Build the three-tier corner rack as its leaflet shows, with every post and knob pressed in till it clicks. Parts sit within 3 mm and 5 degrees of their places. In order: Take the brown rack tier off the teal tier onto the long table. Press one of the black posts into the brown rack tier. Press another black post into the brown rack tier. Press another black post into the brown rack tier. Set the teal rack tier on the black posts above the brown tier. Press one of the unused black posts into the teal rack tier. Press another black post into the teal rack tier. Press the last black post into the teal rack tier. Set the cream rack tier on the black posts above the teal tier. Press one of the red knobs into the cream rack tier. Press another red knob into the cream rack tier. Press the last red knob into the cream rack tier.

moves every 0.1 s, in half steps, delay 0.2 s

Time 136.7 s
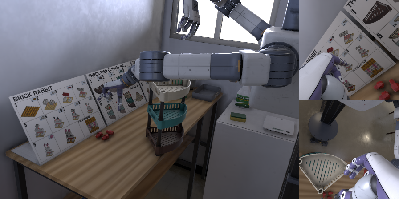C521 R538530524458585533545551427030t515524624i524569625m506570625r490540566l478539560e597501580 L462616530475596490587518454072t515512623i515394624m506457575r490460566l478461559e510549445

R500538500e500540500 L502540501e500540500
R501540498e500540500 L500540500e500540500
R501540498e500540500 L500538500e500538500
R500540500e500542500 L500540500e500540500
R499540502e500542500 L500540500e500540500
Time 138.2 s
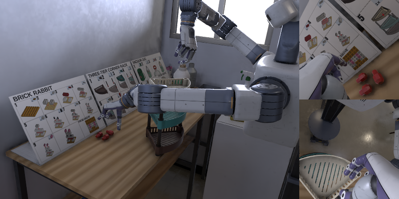C521 R538556524458585533545551427030t515524624i524569625m506570625r490540566l478539560e597526580 L462642530475596490587518454072t515512623i515394624m506457575r490460566l478461559e510574444

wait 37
L498512499t500487502i500514502
L496524500t500483502i500517502
L496532500500502500500i500515501
L496532500t499490500i500511500
L497536498t499491500i500511500
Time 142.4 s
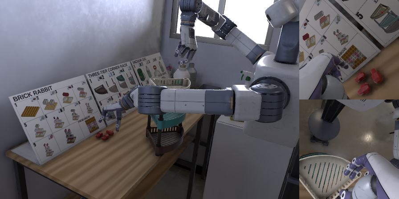C521 R538556524458585533545551427030t515524624i524569625m506570625r490540566l478539560e597526580 L462644530475596490587518454055t516501625i515407626m506457575r490460566l478461559e510576445

L496540500t500489500i500511500
L496542500t500490500i500504500e507518507
L494542498t500492500i500505500e507518507
L497534498t501495499i501511499m500500499r500500499e506516506
L499526497t500498500i500503500r500500501e504514500
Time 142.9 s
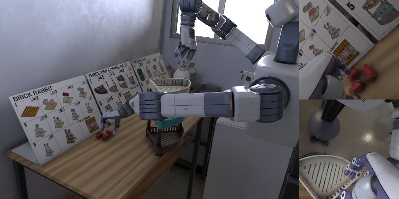C521 R538556524458585533545551427030t515524624i524569625m506570625r490540566l478539560e597526580 L461654530475596490586518453030t515485625i515423626m506457575r490460566l478461559e511581446

L497510501t500499500e503504499
Lm500500501r500500501
hold
hold
Lt501494500i500506500
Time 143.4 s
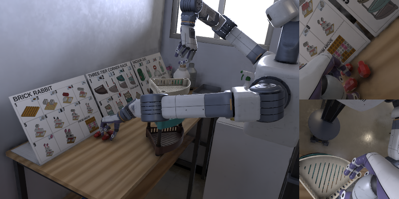C521 R539556524458585533545551427030t515524624i524569625m506570625r490540566l478539560e597526580 L460659529475596490586518453023t515480625i515427626m506457574r490460566l478461559e512584448

hold
Lt501494500i500506500
L498506499t501494500i500506500
Li500506500
Lt500494500i500506500
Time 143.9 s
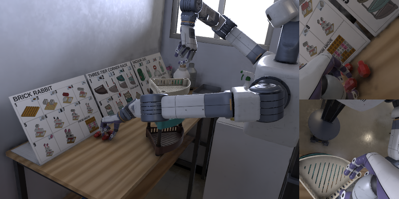C521 R539556524458585533545551427030t515524624i524569625m506570625r490540566l478539560e597526580 L460659529475596490586518453016t514476625i515433626m506457575r490460566l478461559e512584448

Lt501498499i500503499
Lt501493498i501508498m500500499r500500499
Lt502488497i502513496m500500497r500500497l501499498
Lt502484496i502515495
Lm500500497r500500497l501499497
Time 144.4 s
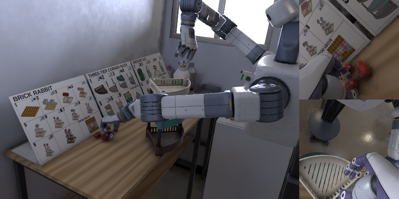C521 R538556524458585533545551427030t515524624i524569625m506570625r490540566l478539560e597526580 L460659529475596490586518453011t514472624i515437626m506457574r490460566l478461559e512584448

Li502515495m500500497r500500497
Lm500500497r500500497l500500498
Lm500500497r500500497l500500498
hold
Lm500500497r500499497l500499498
L500498500
L500488500m500500497r500499498l500499498
L502470501t502487497i502513496m500500497r500499498l500499498
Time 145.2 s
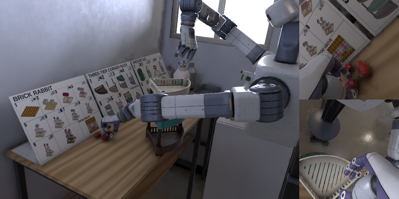C521 R539556524458585533545551427030t515524624i524569625m506570625r490540566l478539560e597526580 L460659529475596490586518453010t514472624i515438625m506456567r490460559l479460554e512584448

L504456500t501491498i501508498
L504452500t501493498i501507498m500499499r500498499
L504460500m500499501r500499500l501501501
L502476501r500500501
Lm500500501
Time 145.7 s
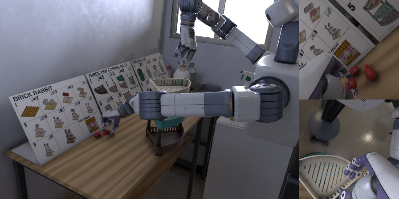C521 R538556524459585533545551427030t515524624i524569625m506570625r490540566l478539560e597526580 L461651530475596490586518453011t514472624i515437626m507456563r490458556l478458551e511580446

hold
hold
L504488505506502494500t501491498i501509497m500500501l500500501e497488493
L506472509514504490500t502487497i502513496m499500500e494482480
L507454512520504484500t502485496i503515495m500500499r499499499l500499499e491478473
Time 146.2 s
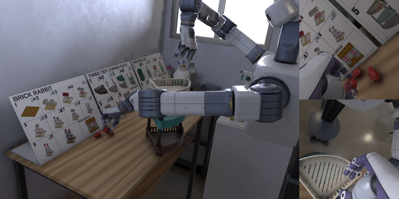C521 R538556524459585533545551427030t515524624i524569625m506570625r490540566l478539560e597526580 L461648530475596490586518453011t514472624i515437626m507455565r490458557l479459552e511578445

L509444515523506479500t501486497i502514496
L511438519527508477500m500499499
L511434519528506475500t502485496i502515495
L512436518529506473500t502487497i503514496m500500499r500500499
L511436519531508475500i502514496e496488473
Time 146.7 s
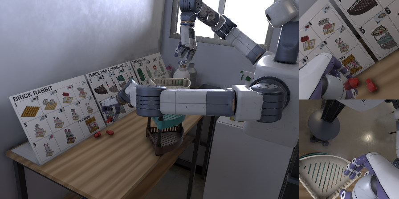C521 R538556524458585533545551427030t515524624i524569625m506570625r490540566l478539560e597526580 L464635535492599511586513451010t514471624i515437626m506455563r490457557l478458551e509573438

L511436519531508475500t501485496i502515495e497488475
L512436518529506473500t501486496i501514495
L519436515529506473500
L524438511528508475500
L531438508530508476500
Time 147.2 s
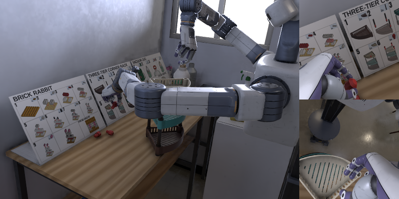C521 R538556524459585533545551427030t515524624i524569625m506570625r490540566l478539560e597525580 L469618541516592537586506449010t514472624i515438625m507455563r490457556l478458551e508570431

L540438504531508475500i502514496
L547438502529508473500t502485496i503515495
L552438498529508473500t502482495i503518494e502508463
L557440496529506473500t502480493i503521492e503510462
L561438494529506473500t502483495i503518494e504512464
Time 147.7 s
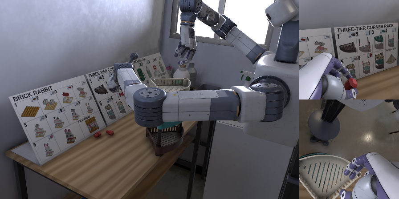C521 R538556524459585533545551427030t515524624i524569625m506570625r490540566l478539560e597525580 L478602543536575555583501444010t514471624i515437626m507455563r490457556l478458551e508573424

L564440493529508473500t503480494i504521493e506516466
L565442495531508475500t502478493i504524491e506518468
L564444493530508476500t503475491i504526489
L562442492528508475500t503472489i505528487
L558446495525508476500
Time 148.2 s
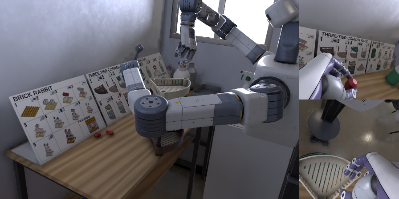C521 R538556524458585533545551427030t515524624i524569625m506570625r490540566l478539560e597526580 L497583542555545570579498439009t514471624i515438626m507455563r490457556l478458551e509576414

L550456496522506481500
L535482497516504486500t504476491i504525489
L518510498510502492500t503479493i502522491
L507524500t503487496i502514495r500499499l500500499
L502528501501502498500t502487497i502513496
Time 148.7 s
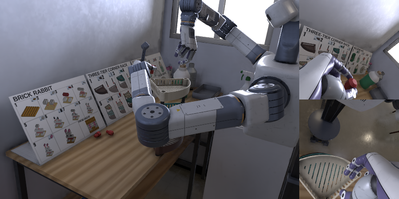C521 R538556524458585533545551427030t515524624i524569625m506570625r490540566l478539560e597526580 L510573541564521573576497435009t514471624i515438625m507455563r490457556l478458551e511580410

L502518501
hold
hold
hold
L500504500498500503500
L498508499498500506500
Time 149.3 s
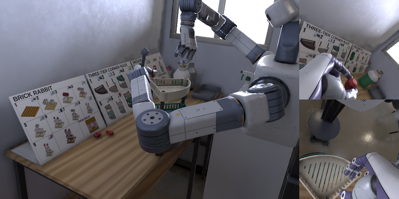C521 R538556524459585533545551427030t515524624i524569625m506570625r490540566l478539560e597526580 L510577541565520573575497434010t515472624i515437626m507455563r490457555l478458550e512585410

L500510500498500506500
L500512500
L500512500499500502500
L500512500
L500508500
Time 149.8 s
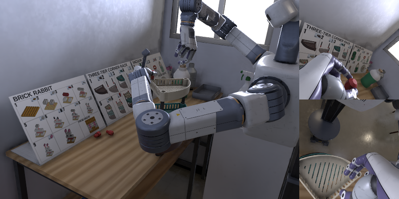C521 R538556524459585533545551427030t515524624i524569625m506570625r490540566l478539560e597526580 L510579541564523573575499434010t515471624i515437626m507455563r490457555l478458550e512585409

hold
hold
hold
L500510500
L500518500
L500522500
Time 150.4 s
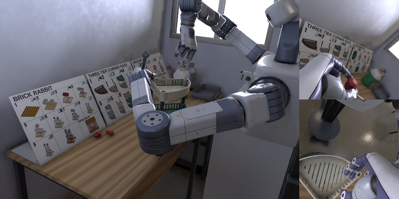C521 R538556524459585533545551427030t515524624i524569625m506570625r490540566l478539560e597526580 L510581541564523573575499434010t515471624i515437626m507455563r490457555l478458550e512586409

L500520500501500498500
L500514500
Lt500484495i503517494
L500498500t499481494i503520493
L500490500t500479493i504522491e495480497
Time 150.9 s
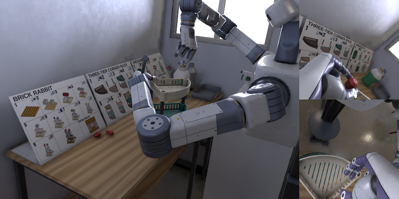C521 R538556524458585533545551427030t515524624i524569625m506570625r490540566l478539560e597526580 L510584541564522573575499434010t516471624i515437626m507455563r490457555l478458550e513589409

L500490500t501476492i505525490e495480497
L500492500t501484495i503518494e498492499
Lt500486496i501515495
L500498500t501483495i502518494
R501500498 Lt501489498i502511497
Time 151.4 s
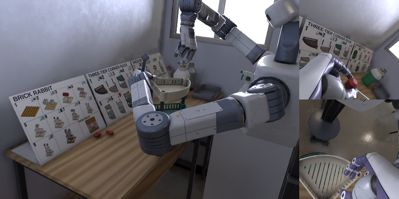C521 R538556524459585533545551427030t515524624i524569625m506570625r490540566l478539560e597526580 L510583541565522573575499434009t515471624i517438626m507455563r490457555l478458550e512586409

R508490491501502506500 L500502500t501496499i501504499
R520476480501504510500 L500504500t500501500i500499500
R534458470499504516500 L499502497t500503500i500497500
R545446460499506521500 L496498495t500504500i500495500
R553440455499508523500e536454492 L488484485t500509499i499489499m500501505r500502504l501502502
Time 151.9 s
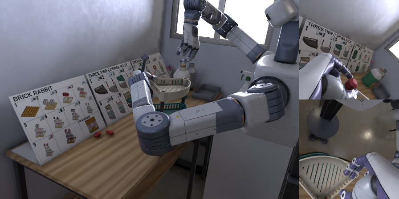C521 R541552522455582534542553426030t515524624i524569625m506570625r490540566l478539560e598524580 L510583541565522573575499434013t515473625i516436626m507455563r490457555l478458550e512586409

R555438452501508524500e539448487 L479472477499500502500t500506500i499492500m500501506r500501503l501502505
R554434449500508526500e540448483 L467476474494498506500m500500506r500502507l501503505
R554436449498508525500e537450479 L460492477486496510500m500500506r500501503l500501505
R550440452499508523500e537454476 L457518489478494516500t501499500m500500505r500503504
R546448458499506521500e533458474 L458540499473492520500m500500504r500501503l500499503
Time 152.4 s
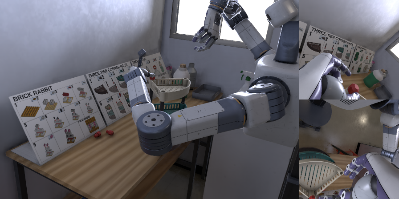C521 R554536509440571538523561424030t515524624i524569625m506570625r490540566l478539560e607512577 L504579536563526573576499435025t514481625i515426626m507456569r490459561l479461555e512585406

R535460468499504516500 L458550502470492524500l501500502
R523472479500504512500 L458550502472492525500r500500502
R509484489 L457552503470490524500r500500502
L459554505470490524500l500500501
L459552505470492524500r500499501
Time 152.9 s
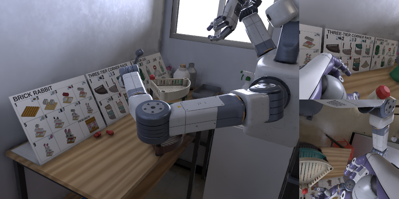C521 R564524501432561541510563423030t515524624i524569625m506570625r490540566l478539560e615503572 L493591535550555567580499440024t515480624i515426626m507456574r490461565l479461559e511577408

L459552505470492524500
L460550503470490524500
L462550504472492525500
L460552503470492524500
L460554503470492524500e495488544
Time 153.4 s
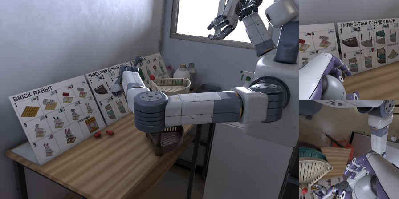C521 R563524501432561541510563423030t515524624i524569625m506570625r490540566l478539560e615502571 L482605535531579552585501447024t515480624i515426626m507456574r490460566l478461560e509573415

L460554503470490524500e497490546
L459556505472490525500e498494547
L461558506472492525500
L462556504470492524500
L462556504470490524500
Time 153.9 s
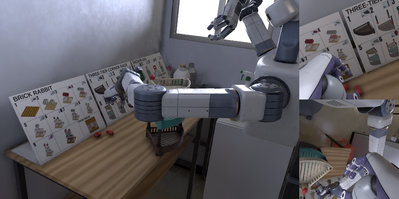C521 R563524501432561541510563423030t515524624i524569625m506570625r490540566l478539560e615502571 L471619535512594533588506452024t515480624i515426626m507456574r490460566l478461560e508571427

L461556506470490524500
L461556506470492524500
L461556506470492524500
L463556505473492523500
L467554503477494521500e519522562
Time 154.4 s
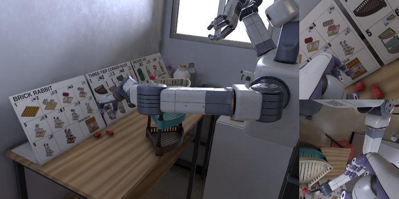C521 R563524501432561541510563423030t515524624i524569625m506570625r490540566l478539560e615502571 L459635535487599504589513457024t515480624i515426626m507456574r490460566l478461560e509573442

L478552500485496512500e518522542
R501500498 L488544500494498506500e513522525
L497528498
hold
L500500500
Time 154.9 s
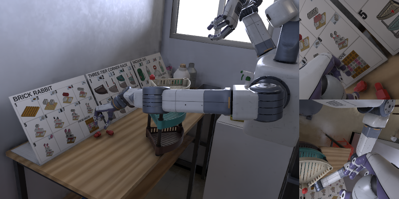C521 R563524501432561541510563423030t515524624i524569625m506570625r490540566l478539560e615502571 L452648535476596489589518458024t515480624i515426626m507456574r490460566l478461560e514579455

hold
L499502502
L494518501500498500500
L490534501
L492540502
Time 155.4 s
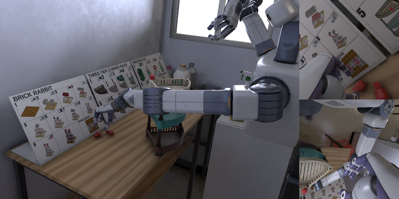C521 R564524501432561541510563423030t515524624i524569625m506570625r490540566l478539560e615502571 L452649535475596489589518458024t515480624i515426626m507456574r490460566l478461560e514580456

L494538501
L497530501
L499522497
L498510499
hold
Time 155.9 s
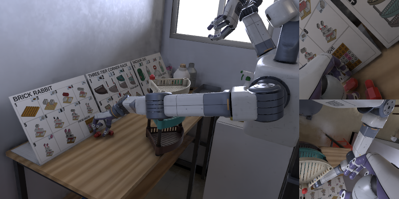C521 R563524501432561541510563423030t515524624i524569625m506570625r490540566l478539560e615502571 L450658535476596489589518459024t515480624i515426626m507456574r490460566l478461560e517586459

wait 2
Lt500495500i500506500
hold
Li499507500
Lt501496500i500507500
Lt500496500i500507500
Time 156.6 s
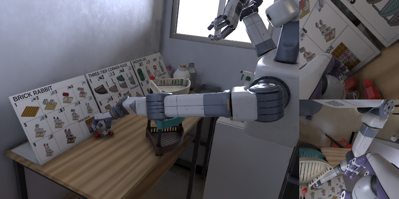C521 R564524500432561541510563423030t515524624i524569625m506570625r490540566l478539560e615502571 L450659535476596489589518459019t515477624i515430626m507456574r490460566l478461560e517587460

Lt501496500i501507500
L500502500t500498500i500503499
Lt501495499i501507498r500500499l500500499
Lt501489497i502512496m500500497r500500497l501500497
Lt502485496i503515495
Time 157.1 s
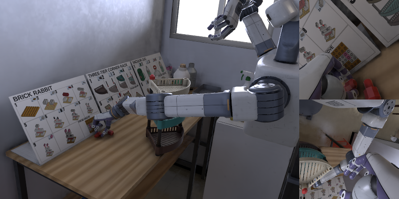C521 R564524501432561541510563423030t515524624i524569625m506570625r490540566l478539560e615502571 L450659535476596489589518459012t515474625i515437626m507456574r490460566l478461560e517587460

Lm500500497r500500497l501499497
Lt501485496i502515495m500500497r500500497l501500497
Lm500500497r500500497l500500498
Lm500500497r500500497l500500498
hold
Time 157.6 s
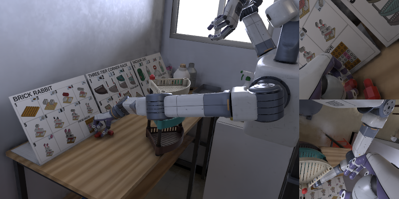C521 R564524501432561541510563423030t515524624i524569625m506570625r490540566l478539560e615502571 L450659535476596489589518459010t515473624i516439626m507456570r490460562l479460556e517587460

L500500500t502485496m500500497r500499497l500499498
L500494500
L500486500500498500500m500500497l500499498
L502470501t501487497i502513496m500500497r500499498
L503458502t501492498i501509498l500499499
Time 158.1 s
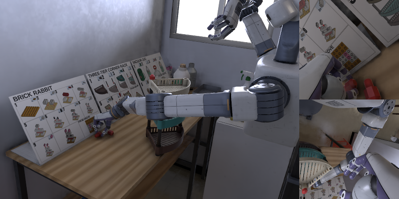C521 R563524501432561541510563423030t515524624i524569625m506570625r490540566l478539560e615502571 L450658535476596489589518459010t515473624i515439625m507456566r490459558l479460553e517587459

L503454502t501493498i501507498r499498499e488468492
L503460502m500500501r499499501
L502476501l501500501
L500492500
hold
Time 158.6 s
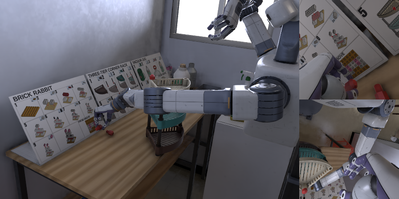C521 R564524500432561541510563423030t515524624i524569625m506570625r490540566l478539560e615502571 L451648536476596489590518460011t515473624i515439626m507456564r490458557l478458551e515581457

hold
L510488495505502496500t500491498i501509497m500500501
L522474488511506490500t500487497i502513496
L534454477518508483500t501485496i503515495m500499499r500500499l500500499
L546444470522512476500t501482495i503518494
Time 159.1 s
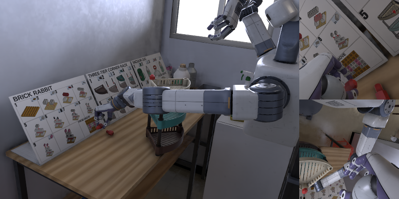C521 R563524501432561541510563423030t515524624i524569625m506570625r490540566l478539560e615502571 L452647536477597490590517459011t515473624i515439626m507456564r490458558l479459552e514580456

L552436464526512474500t502479494i503520493r500499499
L555436466527512472500t502476492i503522491r500499499e486470400
L557434468527514472500t503474491i505525489
L557434468526514471500t503471490i506528488m500500499
L555434466526514471500t503472490
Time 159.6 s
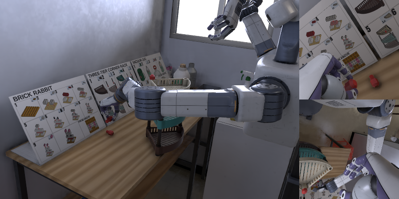C521 R563524500432561541510563423030t515524624i524569625m506570625r490540566l478539560e615502571 L465631528498599514588509453010t515472624i515439626m507455563r490457556l478459551e508573432

L555434466528514471500
L552438467527514472500
L551440469527514472500
L553438470527514472500e517498433
L556438469528514471500e518498438
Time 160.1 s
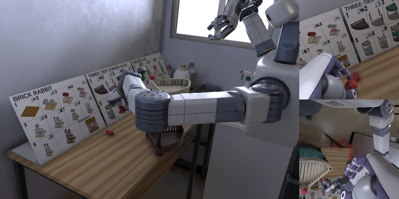C521 R563524500432561541510563423030t515524624i524569625m506570625r490540566l478539560e615502571 L479616521521592534583501444010t515472624i515440626m507455562r490457556l478459551e509570410

L557436468528514471500
L554438468527514472500
R500500500 L552438467527514472500
L553438470527514472500
L554440471527512472500
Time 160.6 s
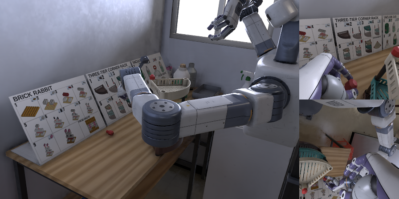C521 R564524500432561541510563423030t515524624i524569625m506570625r490540566l478539560e615502571 L496597513549571551575497434010t515472624i515440626m507455562r490457556l478459551e515570393

L553440473527512472500
L554440471527514472500
L554442471527514472500
L548448474525512476500
L540458478521510478500
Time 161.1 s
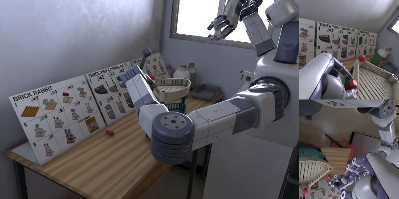C521 R564524501432561541510563423030t515524624i524569625m506570625r490540566l478539560e615502571 L510581506567546558567497426010t515472624i515440626m507455562r490457556l478459551e521574382

L529482485515508484500
L517508492508506491500e508510491
L507524497t502475491i505524489e505510496
L503528499501502498500t501483495i503516494r500500499l500499499e504510498
L500518500t500487497i502513496e502504497
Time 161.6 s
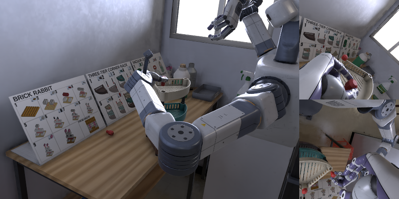C521 R564524501432561541510563423030t515524624i524569625m506570625r490540566l478539560e615502571 L520574501578524558560499420010t515472624i515440626m507455562r490457556l478459551e525578377

hold
hold
Lt501486496
hold
L501504498496500495500
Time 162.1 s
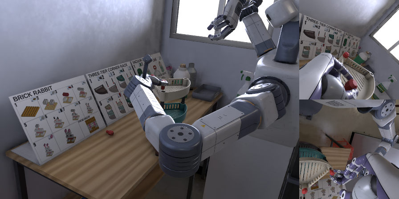C521 R564524501432561541510563423030t515524624i524569625m506570625r490540566l478539560e615502571 L520577501578523558560499420011t514473624i515439626m507455562r490457555l478458550e525579376

L502506497493500493500
L500508496493500493500
L499510497494500494500
L501512498495500497500
L500514500
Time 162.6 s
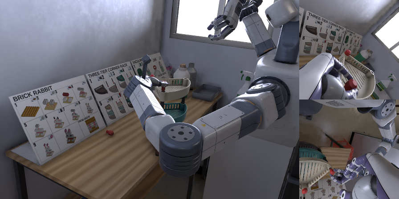C521 R564524501432561541510563423030t515524624i524569625m506570625r490540566l478539560e615502571 L520578500579522557560493420011t514473624i515439626m507455562r490457555l478458550e525578376

L500510500
hold
hold
hold
L500510500
